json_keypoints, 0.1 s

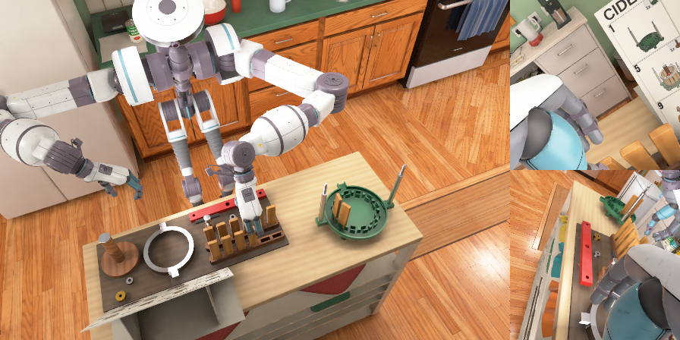R 490 -336 204, 0 0 -100, 35 94 0, 60, tips 21 18 153, 30 98 155, 6 98 154. L 769 28 182, 0 0 -100, -100 1 0, 26, tips 21 -35 153, 29 -81 154, 6 -81 155. Base. Camera 1389 -124 1252, -60 18 -78, 36 93 -6
{"right": {"points": [490.0, -336.2, 324.3, 475.8, -373.8, 204.4, 504.1, -299.1, 204.2], "thumb": [21.3, 17.9, 153.1], "index": [29.7, 98.1, 154.7], "middle": [5.9, 98.4, 154.2]}, "left": {"points": [768.8, 28.0, 302.1, 746.1, 28.3, 182.0, 792.3, 27.9, 182.1], "thumb": [21.2, -34.7, 153.2], "index": [29.4, -81.2, 154.1], "middle": [5.6, -81.4, 154.6]}, "base": [0.0, 0.0, 0.000]}

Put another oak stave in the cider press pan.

{"right": {"points": [489.9, -336.2, 324.2, 475.7, -373.8, 204.3, 504.0, -299.1, 204.1], "thumb": [21.5, 17.8, 153.1], "index": [29.7, 97.7, 154.7], "middle": [5.9, 98.6, 154.3]}, "left": {"points": [768.2, 29.7, 273.4, 747.1, 30.2, 153.4, 789.7, 29.7, 153.5], "thumb": [21.2, -38.7, 153.2], "index": [29.4, -79.8, 154.1], "middle": [5.6, -77.9, 154.6]}, "base": [0.1, -0.1, 0.000]}
